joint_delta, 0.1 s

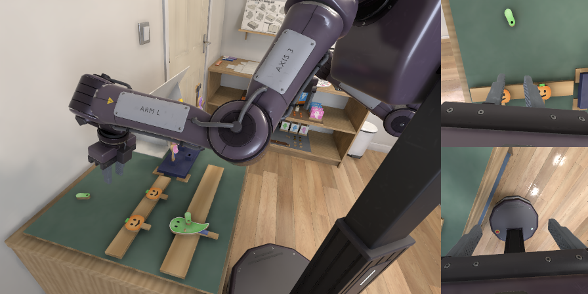R joints 0 1 -32 114 1 -114 31, 374 -36 1039, 0 0 -100, 0 -100 0, 110. L joints -27 33 54 82 -76 -50 78, 220 637 937, 8 15 -99, 73 -68 -4, 30. Torso joints 922. Base. Camera -296 553 1383, 75 -33 -57, -33 -94 11

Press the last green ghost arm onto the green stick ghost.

L574561489392474485566500 B500500500
